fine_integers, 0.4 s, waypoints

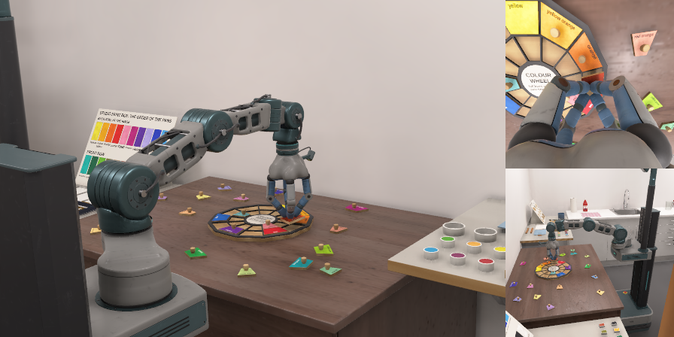R 699 119 908, 0 0 -100, -74 -68 0, 8, tips 0 -13 156, 13 0 156, 0 13 156, -13 0 156. Base. Camera -790 -1042 1508, 73 63 -25, 64 -76 -5
69933,11919,90810,28723,-12604,1,754,0,-1317,15576,1334,0,15603,0,1338,15582,-1295,0,15579,0,0,0

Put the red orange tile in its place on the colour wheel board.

69854,11892,90471,28743,-12567,2,0,0,-1015,15475,638,-100,15307,0,737,15382,-495,-100,15180,8,1,-1
